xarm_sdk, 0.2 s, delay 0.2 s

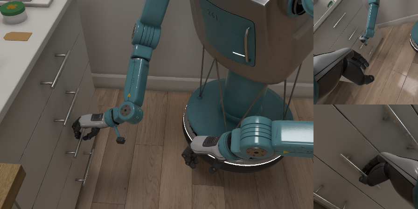R 604 -252 342, 33 -34 -88, 62 -63 47, 10, tips 15 35 125, 21 60 126, 4 60 126. L 469 200 533, 0 1 -100, -34 94 0, 33, tips 15 -23 125, 21 -71 125, 4 -71 126. Camera 861 479 1227, -45 -54 -71, -76 65 -1
right.set_servo_cartesian([604.5, -251.6, 342.0, 152.0, 0.1, 44.7])
right.set_gripper_position(88)
right.move_thumb(15.5, 34.9, 124.6)
right.move_index(21.1, 59.7, 126.1)
right.move_middle(4.2, 60.0, 126.0)
left.set_servo_cartesian([469.4, 199.6, 533.0, 179.8, 0.3, -160.4])
left.set_gripper_position(288)
left.move_thumb(15.3, -23.3, 124.5)
left.move_index(21.0, -70.7, 125.5)
left.move_middle(4.3, -70.9, 125.8)

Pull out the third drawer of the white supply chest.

right.set_servo_cartesian([604.0, -251.0, 341.4, 152.0, 0.1, 44.7])
right.set_gripper_position(0)
right.move_thumb(15.5, 43.3, 123.7)
right.move_index(21.1, 58.8, 124.5)
right.move_middle(4.2, 61.1, 124.7)
left.set_servo_cartesian([469.4, 199.6, 532.9, 179.8, 0.3, -160.4])
left.set_gripper_position(290)
left.move_thumb(15.4, -23.0, 124.6)
left.move_index(21.0, -70.9, 125.5)
